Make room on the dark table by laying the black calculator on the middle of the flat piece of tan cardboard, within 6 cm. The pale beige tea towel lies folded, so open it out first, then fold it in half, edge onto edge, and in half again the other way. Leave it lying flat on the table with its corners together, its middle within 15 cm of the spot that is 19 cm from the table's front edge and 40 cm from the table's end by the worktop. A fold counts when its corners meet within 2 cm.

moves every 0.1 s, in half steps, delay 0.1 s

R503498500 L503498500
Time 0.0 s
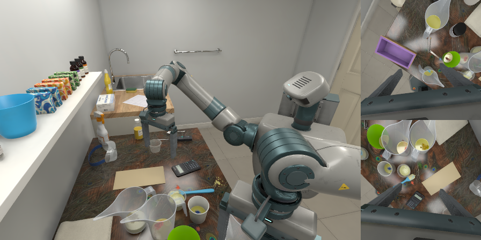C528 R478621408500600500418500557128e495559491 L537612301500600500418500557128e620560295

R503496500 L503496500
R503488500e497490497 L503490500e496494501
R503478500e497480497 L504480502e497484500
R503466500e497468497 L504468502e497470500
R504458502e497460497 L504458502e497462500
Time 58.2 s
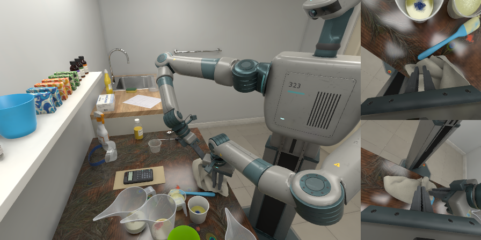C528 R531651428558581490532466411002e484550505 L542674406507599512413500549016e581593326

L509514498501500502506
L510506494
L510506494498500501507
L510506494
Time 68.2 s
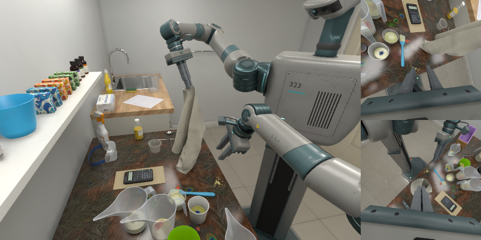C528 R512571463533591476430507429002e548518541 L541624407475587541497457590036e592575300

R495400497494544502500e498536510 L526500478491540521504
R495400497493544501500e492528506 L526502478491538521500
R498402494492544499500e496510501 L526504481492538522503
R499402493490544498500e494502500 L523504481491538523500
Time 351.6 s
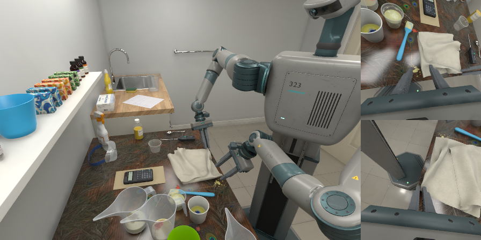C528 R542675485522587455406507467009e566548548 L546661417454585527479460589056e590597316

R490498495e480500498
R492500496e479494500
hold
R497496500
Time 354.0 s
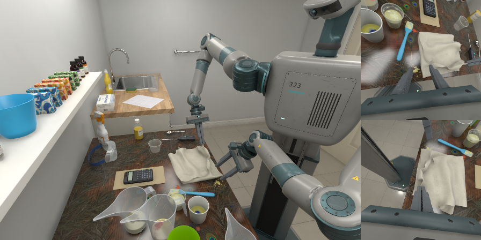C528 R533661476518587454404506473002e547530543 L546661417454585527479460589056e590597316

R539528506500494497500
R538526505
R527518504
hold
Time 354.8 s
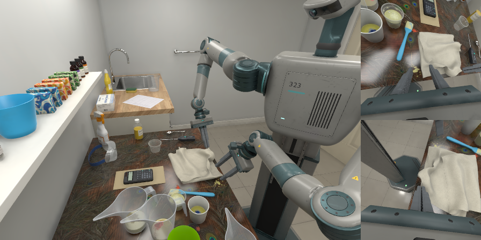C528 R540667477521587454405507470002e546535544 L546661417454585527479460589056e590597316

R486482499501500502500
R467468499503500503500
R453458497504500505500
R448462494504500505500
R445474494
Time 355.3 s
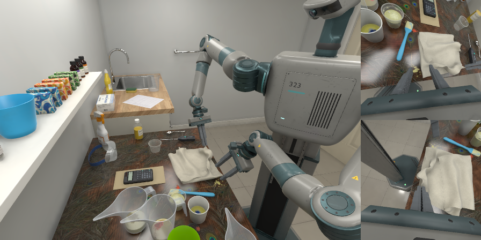C528 R536663477520587456405506470002e545531543 L546661417454585527479460589056e590597316

R444486495
R441500495501500502500
R440510493
R441520495
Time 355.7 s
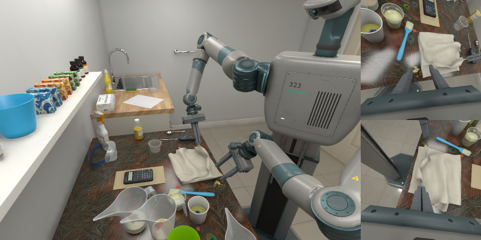C528 R526660476519588457405506470002e541529542 L546661417454585527479460589056e590597316

R446524495
R453528497
R461530497
R476522499
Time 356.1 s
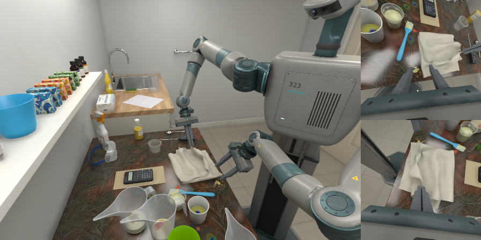C528 R516664476519588457405506470002e534534541 L546661417454585527479460589056e590597316

hold
R498502501
hold
hold
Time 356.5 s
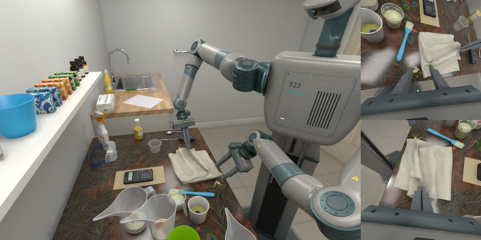C528 R512667475519588457405505470002e532538540 L546661417454585527479460589056e590597316

R527490504
R550484507
R570480512
R572482510
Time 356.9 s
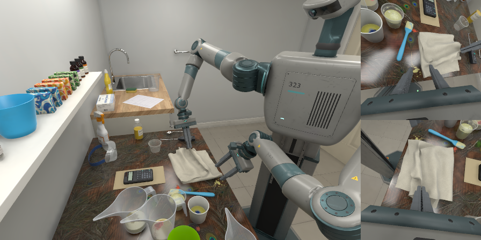C528 R515667476518588457405505470002e534536541 L546661417454585527479460589056e590597316

R569490510
R565498508
R562508508
R558514506499500498500
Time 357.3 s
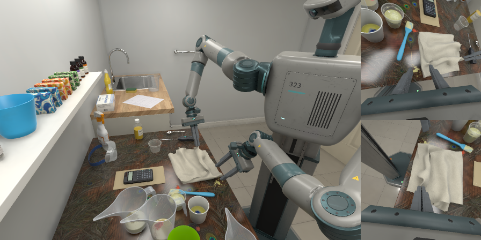C528 R527665478518589457405505470002e540532542 L546661417454585527479460589056e590597316

R552518506
R545518507
R529520504e538530515
R517524501e571556522
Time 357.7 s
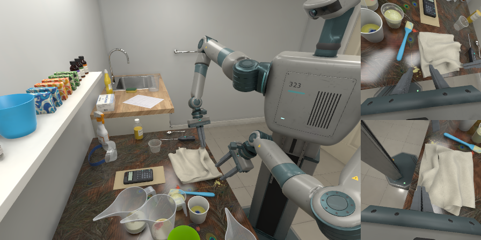C528 R536668479518588457405505470002e543533543 L546661417454585527479460589056e590597316

R504526499e566562520
R497524500e536548512
R489518499e505532503
R483514496e496524501
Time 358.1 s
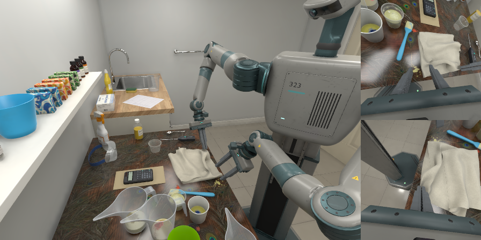C528 R538672479519588456405505470002e553542546 L546661417454585527479460589056e590597316

R481510495e489518499
R483506496e487516498
R489502499e490510498
Re494502500
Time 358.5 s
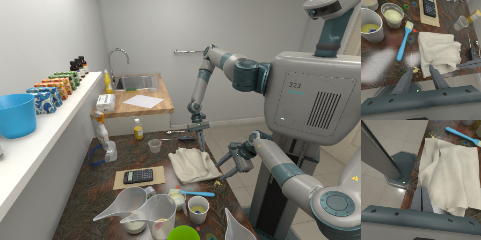C528 R534674478519588457405506470002e551545546 L546661417454585527479460589056e590597316

hold
hold
hold
R501484504e493480498 L500490513513502497497
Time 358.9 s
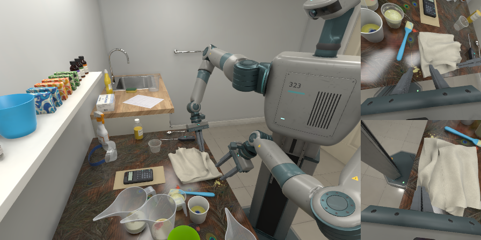C528 R533675478519588457405506470002e550545546 L546661417454585527479460589056e590597316

R499466508e488458495 L495482525526506494494
R498454513e493444495 L493474532538508492500
R496450514e500446494 L491472533542508491497
R496452514494502500500e520458499 L491472533543508492500
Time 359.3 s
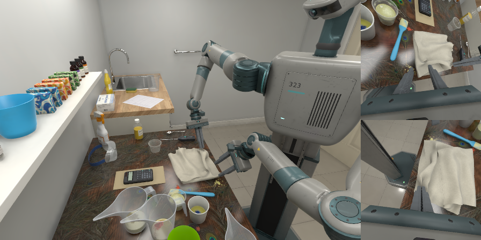C528 R533670480519588457405506470002e549540545 L545659421457582538480451585050e592598313

R496450517489504496500e533468501 L491468536543510492497
R494452515485506494500e539478503 L493468535543510492500
R493452514483506496500e542482504 L493468532543504490500
R496468508e528490502 L495478522544476468500e528530492
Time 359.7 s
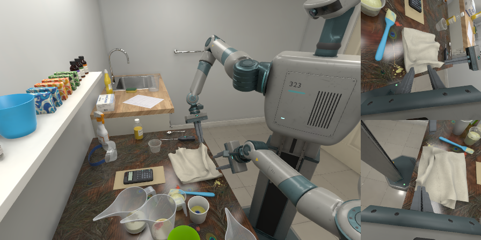C528 R532661483520585451404506472002e553533545 L543653427465570562480430569044e597598307

R498482504e514494501 L499488511542448444500
R503494500 L501496504542428423500
L501498502541422416500
L503500500541420416500e555594540
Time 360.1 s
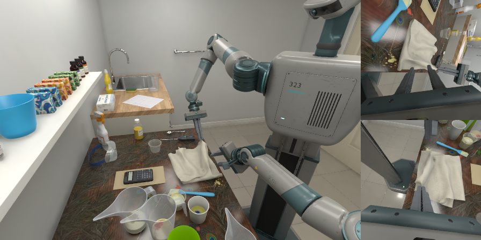C528 R531658483519583448404506473002e556531545 L543651429467565569440429538044e604607307

L503498500541420416500
L503500500538420415500
L501498504539424420500
L496498529533448443500e537578578
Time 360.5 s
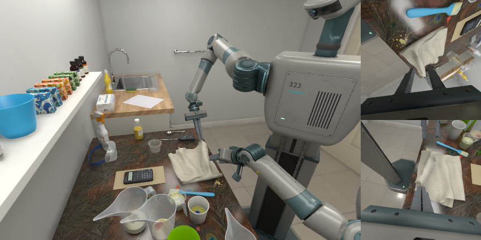C528 R531658483519583448404506473002e557531545 L543651429468565569406469486044e613622315

L490498556528474468500e523566586
L484498577522494489500
L482496584521500498500
L482494584523502499500
